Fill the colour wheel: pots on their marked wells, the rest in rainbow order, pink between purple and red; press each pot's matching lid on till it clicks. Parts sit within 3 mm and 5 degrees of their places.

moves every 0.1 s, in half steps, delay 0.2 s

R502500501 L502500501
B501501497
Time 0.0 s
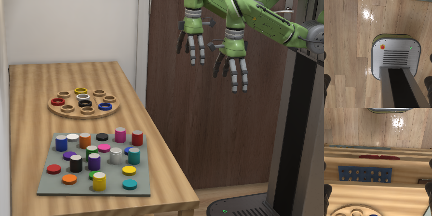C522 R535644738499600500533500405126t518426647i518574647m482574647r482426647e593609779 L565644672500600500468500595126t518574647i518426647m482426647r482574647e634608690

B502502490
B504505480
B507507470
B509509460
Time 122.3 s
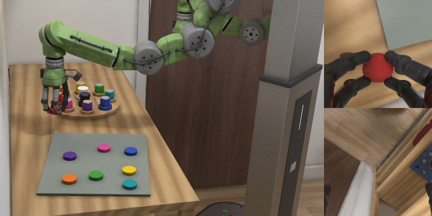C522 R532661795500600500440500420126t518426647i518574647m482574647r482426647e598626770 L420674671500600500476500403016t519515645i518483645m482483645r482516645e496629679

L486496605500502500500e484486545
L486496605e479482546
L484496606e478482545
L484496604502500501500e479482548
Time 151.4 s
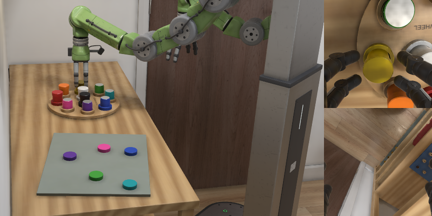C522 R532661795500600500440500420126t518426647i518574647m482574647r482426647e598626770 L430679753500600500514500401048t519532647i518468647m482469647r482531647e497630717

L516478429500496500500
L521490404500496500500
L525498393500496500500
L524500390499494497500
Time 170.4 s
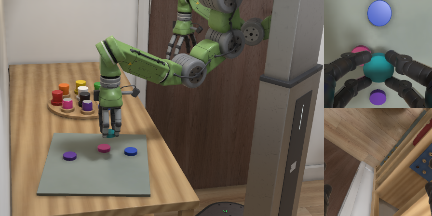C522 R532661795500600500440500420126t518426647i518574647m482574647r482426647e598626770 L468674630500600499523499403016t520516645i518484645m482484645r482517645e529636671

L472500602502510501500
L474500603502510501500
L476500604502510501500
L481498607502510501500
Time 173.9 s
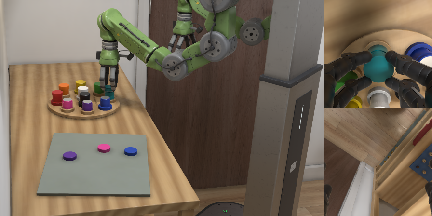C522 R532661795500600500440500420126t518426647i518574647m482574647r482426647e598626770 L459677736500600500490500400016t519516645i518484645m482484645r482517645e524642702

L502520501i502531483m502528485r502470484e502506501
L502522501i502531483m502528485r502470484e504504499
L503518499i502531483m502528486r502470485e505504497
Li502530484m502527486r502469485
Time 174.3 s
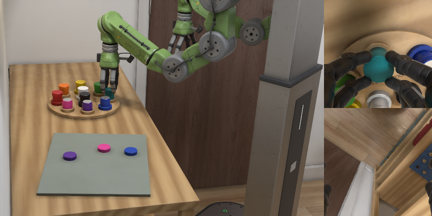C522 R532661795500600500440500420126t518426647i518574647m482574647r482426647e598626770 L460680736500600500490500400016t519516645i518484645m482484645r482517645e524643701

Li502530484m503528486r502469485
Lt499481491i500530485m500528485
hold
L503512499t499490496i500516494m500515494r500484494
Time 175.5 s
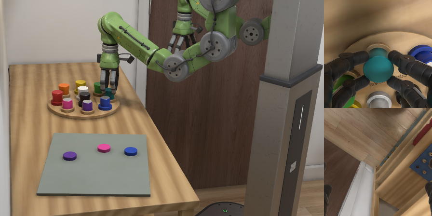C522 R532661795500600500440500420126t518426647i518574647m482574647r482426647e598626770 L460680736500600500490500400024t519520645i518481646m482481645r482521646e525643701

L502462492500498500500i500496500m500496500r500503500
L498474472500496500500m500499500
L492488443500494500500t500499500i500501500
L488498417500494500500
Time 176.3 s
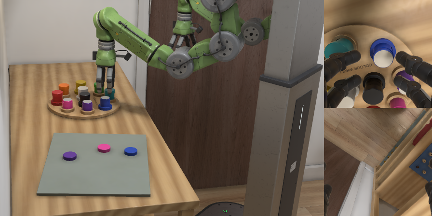C522 R532661795500600500440500420126t518426647i518574647m482574647r482426647e598626770 L457672716500600501496501400043t518530647i518470646m482470646r482530646e526638695

L498500386498492499500
L501498387498492499500
L507498391498492499500
L517498392498492499500
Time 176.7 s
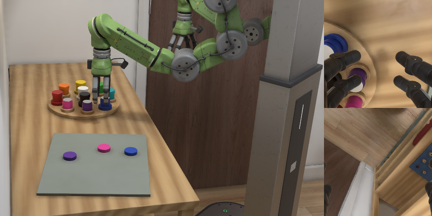C522 R532661795500600500440500420126t518426647i518574647m482574647r482426647e598626770 L456673693500600501502501400043t518529647i518470646m482470646r482530646e529637688

L527498393497490501500
L535500394497490501500
L541498393498492499500
L547498395498492499500
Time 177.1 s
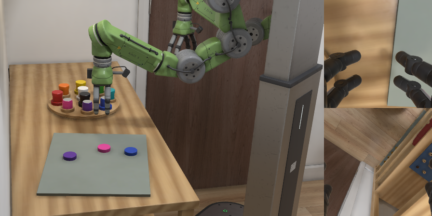C522 R532661795500600500440500420126t518426647i518574647m482574647r482426647e598626770 L460673670500600501509501400043t518529647i518470646m482470646r482530646e531636683

L556500400498492499500
L562500408498492499500
L570502415498492499500
L571512426498492499500
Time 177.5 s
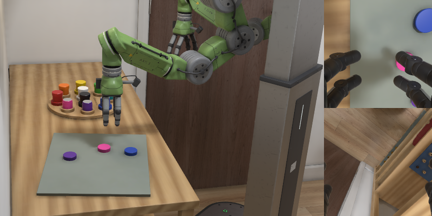C522 R532661795500600500440500420126t518426647i518574647m482574647r482426647e598626770 L468673650499600501514501401043t518529647i518470646m482470646r482530646e536636679

L565532440498492499500
L548540460498494499500
L525534479498496499500
L511520493
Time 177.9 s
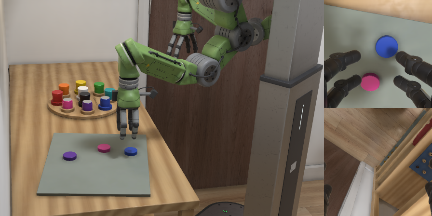C522 R532661795500600500440500420126t518426647i518574647m482574647r482426647e598626770 L483677634499600501520501402043t518529647i518470646m482470646r482530646e541638678

L504510499
Le508450507
hold
hold
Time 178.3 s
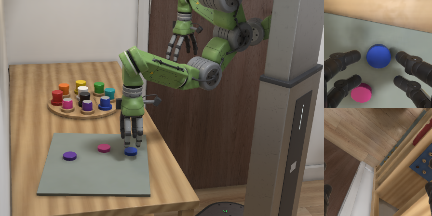C522 R532661795500600500440500420126t518426647i518574647m482574647r482426647e598626770 L485681632499600501521501402043t518529647i518470646m482470646r482530646e543641679

L503516499
L504534499t500498500i500502500m500502500r500498500
L504542499t500497500i500504500m500504500r500496500
L502536501t500492498i500512498m500511498r500488498
L502526501t500496500i500504500m500503500r500497500
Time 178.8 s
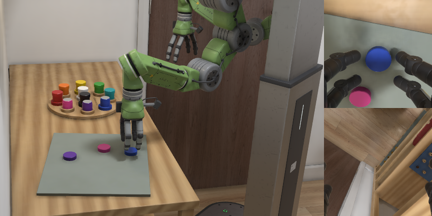C522 R532661795500600500440500420126t518426647i518574647m482574647r482426647e598626770 L486685632500600500521501402043t518529647i518471646m482470646r482530646e543643679

L502514501t500493501i500506501m500506501r500494501
Lt500491501i500508501m500509501r500492501
Lt500495499i500509498m500509498r500491498
Lt500485494i500524491m500522491r500477491
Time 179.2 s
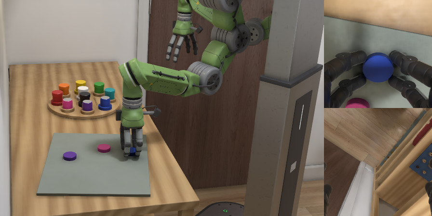C522 R532661795500600500440500420126t518426647i518574647m482574647r482426647e598626770 L486690631500600500521500402029t518523646i518478646m482476646r482523646e544645680

L502506501t500478489i500533483m500531484r500469484
L502500501m500530485r500469484
L499480504
L491454510500502500500
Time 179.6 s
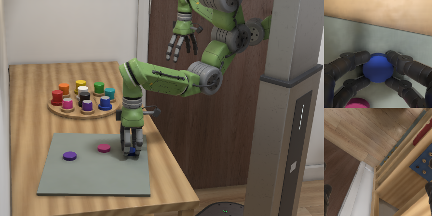C522 R532661795500600500440500420126t518426647i518574647m482574647r482426647e598626770 L485690631499600500521500402018t519517646i518483645m482483645r482517645e544645680

L471432527500506500500
L450428545500508500500
L436448564500508500500
L428472578500510500500
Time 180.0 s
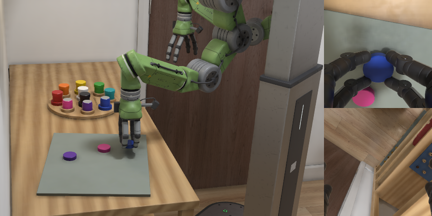C522 R532661795500600500440500420126t518426647i518574647m482574647r482426647e598626770 L484684633500600500520500402017t519517645i518483645m482484645r482517645e542642679

L428490589502510501500
L436498593502510501500
L445500598502510501500
L454498601502510501500
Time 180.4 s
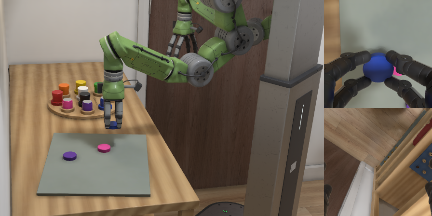C522 R532661795500600500440500420126t518426647i518574647m482574647r482426647e598626770 L468675650500600500513500401017t520517645i518483645m482484645r482517645e535638679

L463498606501510503500
L470500610501510503500
L482500614502510501500
L492498615502510501500
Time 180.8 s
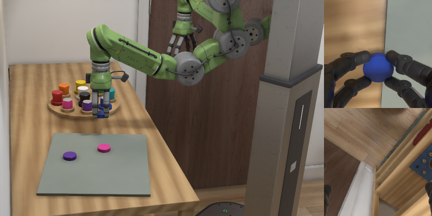C522 R532661795500600500440500420126t518426647i518574647m482574647r482426647e598626770 L457675671500600500505500400017t520517645i518483645m482484645r482517645e530639683

L500498613502510501500
L506498611502508501500
L511498606502508501500
L513498594502510501500
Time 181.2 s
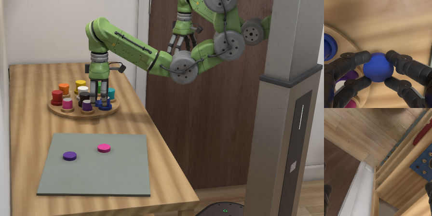C522 R532661795500600500440500420126t518426647i518574647m482574647r482426647e598626770 L455676695500600499498499400017t520516645i518483645m482484645r482517645e527639689

L514502571502508501500
L511506545502506501500
L506508521
L501506504t498481491i501530485m501528486r501470485
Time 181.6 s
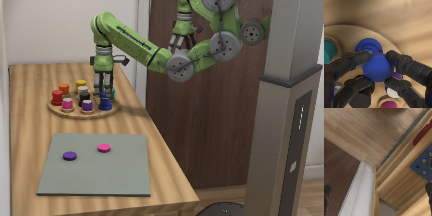C522 R532661795500600500440500420126t518426647i518574647m482574647r482426647e598626770 L457676714500600499492499400017t520516645i518483645m482484645r482517645e526640694

Li501530485m501528486r501470485
L503500499502502501500i501530485m501528486r501470485
Li501530485m501528486r501470485
Li501530485m501528486r501470485
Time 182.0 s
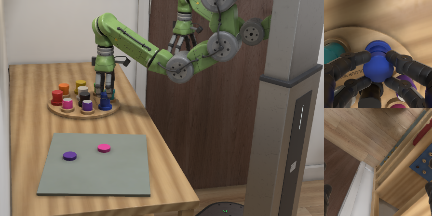C522 R532661795500600500440500420126t518426647i518574647m482574647r482426647e598626770 L457677717500600500491500400017t519517645i518483645m482484645r482517645e526641695

Li501530485m501528486r501470485
L503500499i502530485m502528486r502470485
L503504499i502530485m502528486r502470485
L504510501i502530485m502528486r502470485
L502516501i502530485m502528486r502470485e503506499
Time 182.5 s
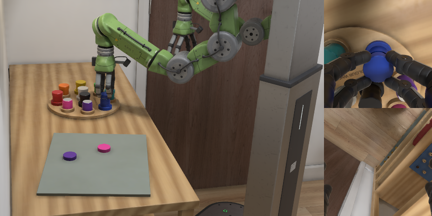C522 R532661795500600500440500420126t518426647i518574647m482574647r482426647e598626770 L457677717500600500490500401017t519517645i518483645m482484645r482517645e527642695

L502522501i502530485m502528486r502470485e504504499
L501522498i502530485m502528486r502470485e505506497
L503518499i502530485m502528486r502470485e504508499
L503518499e504508499
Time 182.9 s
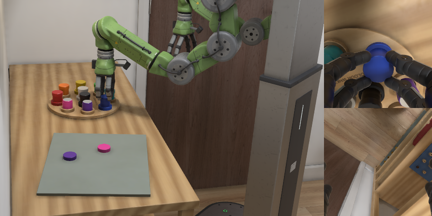C522 R532661795500600500440500420126t518426647i518574647m482574647r482426647e598626770 L457680717500600500490500401017t519517645i518483645m482484645r482517645e527642695

hold
hold
L503508499t499490496i500516494m500515494r500484494
L503500499t500500501i500501500m500501500r500499500
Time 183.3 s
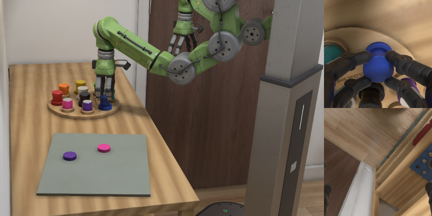C522 R532661795499600500440500420126t518426647i518574647m482574647r482426647e598626770 L457680717499600501490500401017t519516645i518483645m482484645r482517645e527642695

L503498499t500501500i500499500m500499500r500501500
Lt500501500i500499500m500499500r500501500e503492499
Lt500502500i500499500m500499500r500501500
L503494499t500502500i500498500m500498500r500502500
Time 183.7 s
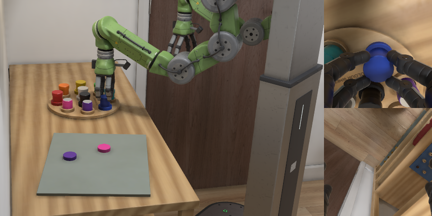C522 R532661795500600500440500420126t518426647i518574647m482574647r482426647e598626770 L457680717500600500490500401020t520518646i518482646m482482646r482519646e527642695

L503476499t499510500i500490500m500490500r500510500
L501456496500498500500t499512500i500488500m500487500r500512500
L497450482t499508501i500491501m500490501r500509501
L493454460500496500500i500496501m500496501r500503501
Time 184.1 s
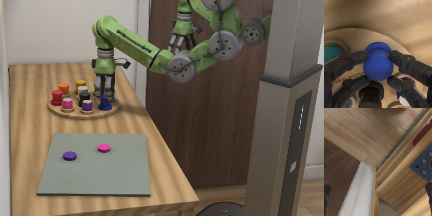C522 R532661795500600500440500420126t518426647i518574647m482574647r482426647e598626770 L457678717500600501490501401028t520522646i518478646m482479646r482522646e527640694

L489472427500494500500
L485488401500492500500
L480498389500492500500
L479498387498492499500
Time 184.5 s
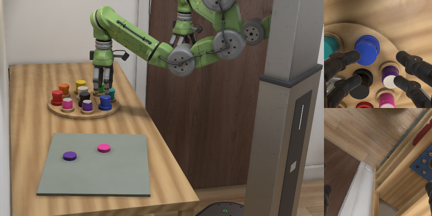C522 R532661795500600500440500420126t518426647i518574647m482574647r482426647e598626770 L456670709500600501493501400045t519530647i518470647m482470647r482530647e527634692

L481498387498492499500
L485498386497492501500
L486498385497492501500
L484498384497492501500
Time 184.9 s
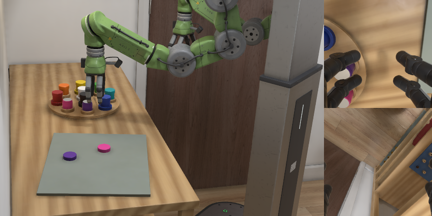C522 R532661795500600500440500420126t518426647i518574647m482574647r482426647e598626770 L451669686500600501498501400044t519530647i518470647m482470647r482530647e524633686

L480498383497492501500
L479500385498492499500
L479500385499492502500
L481500385499492502500
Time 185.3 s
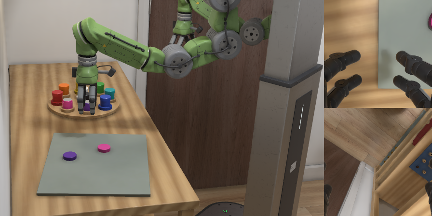C522 R532661795500600500440500420126t518426647i518574647m482574647r482426647e598626770 L448669664500600501504501400044t519530647i518470647m482470647r482530647e519631678

L486504385497492501500
L486512389497492501500
L486532404497492501500
L486550424497492501500
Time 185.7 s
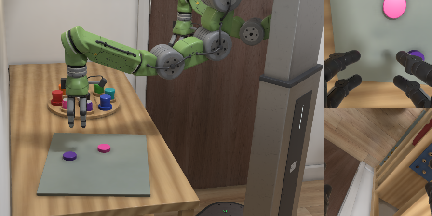C522 R532661795500600500440500420126t518426647i518574647m482574647r482426647e598626770 L443670637501600501510501401044t519530647i518470647m482470647r482530647e511628667

L491548455
L495532482497498503500
L499514497497498503500
hold
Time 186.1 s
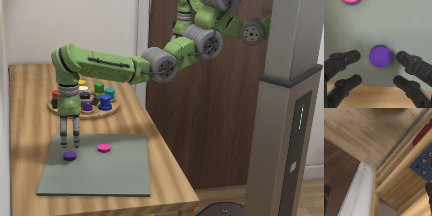C522 R532661795500600500440500420126t518426647i518574647m482574647r482426647e598626770 L440679620501600501515501401044t519530647i518470647m482470647r482530647e505629659

hold
L502500501
L502502501
L502516501
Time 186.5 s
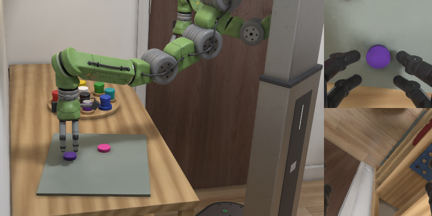C522 R532661795500600500440500420126t518426647i518574647m482574647r482426647e598626770 L439681620500600500516500401044t519530647i518470647m482470647r482530647e506630659

L504532501t500498500i500502500m500502500r500498500
L506540502t500495499i500506499m500506499r500494499
L506536502t500497500i500502500m500502500r500498500
L504526501t500493500i500507500m500506500r500494500
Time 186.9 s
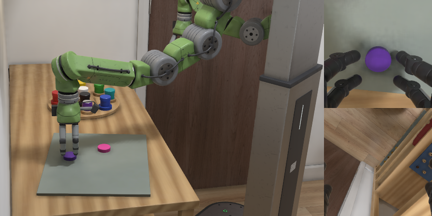C522 R532661795500600500440500420126t518426647i518574647m482574647r482426647e598626770 L439685620500600500516500401044t519530647i518470647m482470647r482529647e506631659

L503512499t500489500i500510500m500510500r500490500
L503506499t500489500i500512500m500512500r500488500
Lt500494500i500510500m500505500r500495500
Lt500498499i500502499r500498499
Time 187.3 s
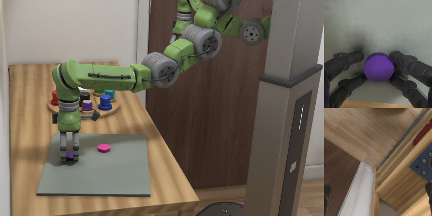C522 R532661795500600500440500420126t518426647i518574647m482574647r482426647e598626770 L440690620500600500516500401030t519522647i518476647m482477647r482523647e507633659

Lt500489495i500514494m500515494r500486494
L504504501t500481491i500525488m500527487r500473487
L505484506500504500500t499476489i500532484m500534483r500467483
L503458516500508500500t499478489m500532484r500469484
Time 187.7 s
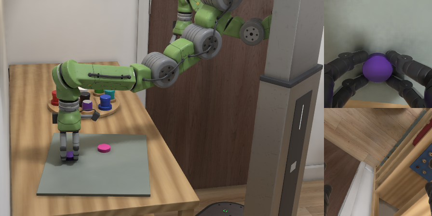C522 R532661795500600500440500420126t518426647i518574647m482574647r482426647e598626770 L440690620500600500516500401021t519517646i518481646m482480646r482519646e506633659

L502434542500518500500
L505428573500528500500
L505444598500534500500
L503468612501536498500
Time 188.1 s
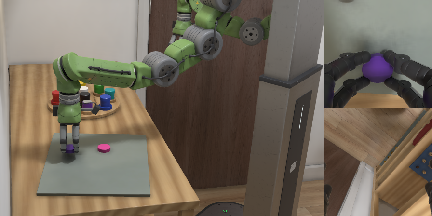C522 R531661795500600500440500420126t518426647i518574647m482574647r482426647e598626770 L440683623500600500509500400015t520514645i518483645m482482645r482517645e507632661

L501486618501538498500
L499494617503538499500
L503498618503536499500
L508498616503534499500
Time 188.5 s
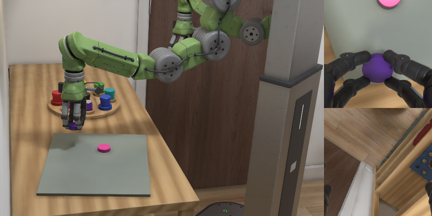C522 R532661795500600500440500420126t518426647i518574647m482574647r482426647e598626770 L440675645499600499484499401014t520513645i518483645m482482645r482517645e511632671

L510498616502536501500
L508498616500536500500
L508498616501536498500
L504498614503536499500
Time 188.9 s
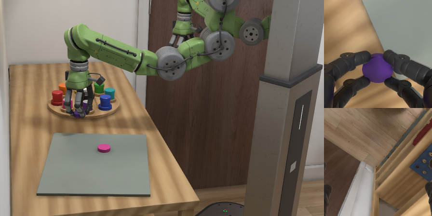C522 R532661795500600500440500420126t518426647i518574647m482574647r482426647e598626770 L441675670500600500459500409014t520513645i518483645m482482645r482517645e515634681

L506498611502536501500
L505498604502534501500
L504502581502530501500
L502506553502524501500
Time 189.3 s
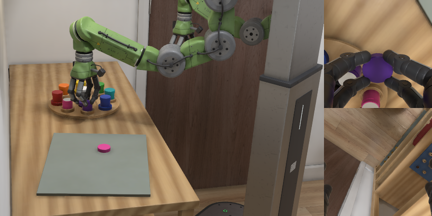C522 R532661795500600500440500420126t518426647i518574647m482574647r482426647e598626770 L442675694500600500436500423014t520513645i518483645m482483645r482517645e516634689

L501508523
L500506506
L501504498
hold
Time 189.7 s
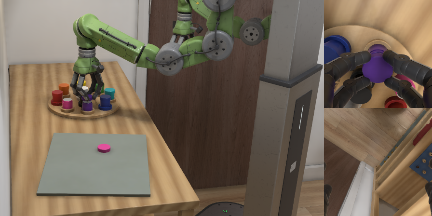C522 R532661795500600500440500420126t518426647i518574647m482574647r482426647e598626770 L442677707500600500424500435014t520513645i518483645m482483645r482517645e516634693

L503498499
hold
hold
L503500499
L505504497
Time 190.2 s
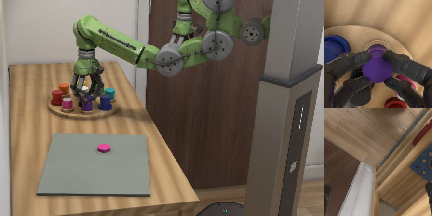C522 R532661795500600500440500420126t518426647i518574647m482574647r482426647e598626770 L442677707500600500425500434014t520513645i518483645m482483645r482517645e516635693

L505512497
L505518497
L503522499
L502522501
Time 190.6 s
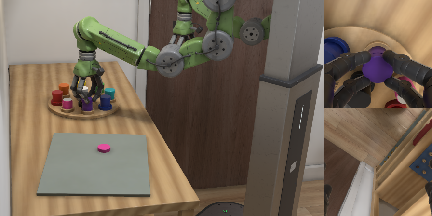C522 R532661795500600500440500420126t518426647i518574647m482574647r482426647e598626770 L442679706500600500425500434014t520513645i518483645m482483645r482517645e517635693

hold
L503518499
hold
hold
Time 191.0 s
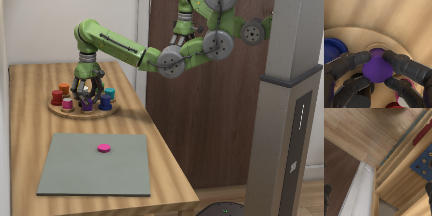C522 R532661795499600500440500420126t518426647i518574647m482574647r482426647e598626770 L442680706499600501425500434013t521513645i518483645m482483645r482517645e517637693

L503510499t499484493i500526488m500527487r500473487
L501502498t499497498i500511495m500513495r500488495
L501500498t499512501i500494500m500494500r500506500
Lt498517502i500487501m500488501r500513501
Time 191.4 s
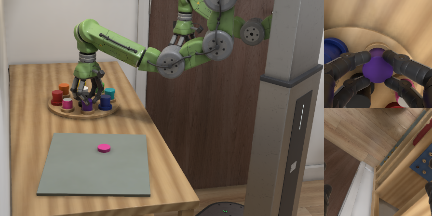C522 R532661795500600500440500420126t518426647i518574647m482574647r482426647e598626770 L442680706499600501425500434013t521513645i518483645m482483645r482517645e517637693

L503500499t498517502i500485502m500486501r500514501
L503494499t498509501i500487502m500488501
L503474499t499502500i500496501m500496501r500504501
L506454495
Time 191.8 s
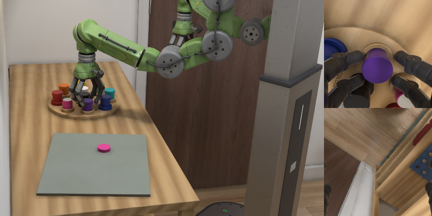C522 R532661795500600500440500420126t518426647i518574647m482574647r482426647e598626770 L442681706500600500425500434043t519530647i518471646m482471646r482529646e517636693

L509448484500496500500i500502500m500502500r500499500
L515456465500488500500t500499500i500502500
L525472434500482500500
L533490408501478498500
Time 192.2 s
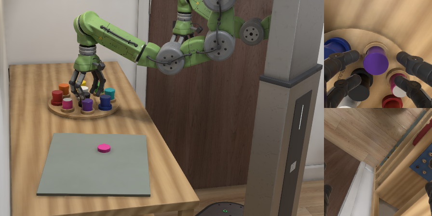C522 R532661795500600500440500420126t518426647i518574647m482574647r482426647e598626770 L443672704499600500426500433045t518530646i518469647m482469647r482531647e517633692

L537498394501478498500
L536498392498478499500
L535498394498478499500
L533500393499478497500
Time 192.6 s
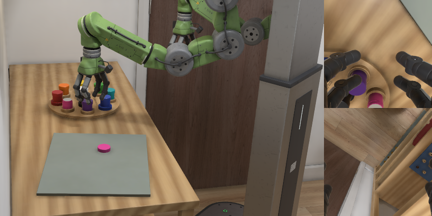C522 R532661795500600500440500420126t518426647i518574647m482574647r482426647e598626770 L449670684499600501437501422044t518530646i518470647m482470647r482530647e522632686

L534500391499478497500
L534500389498478499500
L534506389498478499500
L534516391498478499500
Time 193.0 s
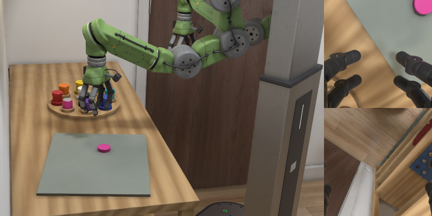C522 R532661795500600500440500420126t518426647i518574647m482574647r482426647e598626770 L456670662500600501451501413044t518530646i518470647m482470647r482530647e527632680

L532534405498478499500
L525548426498480499500
L516546455498486499500
L509532478497492501500
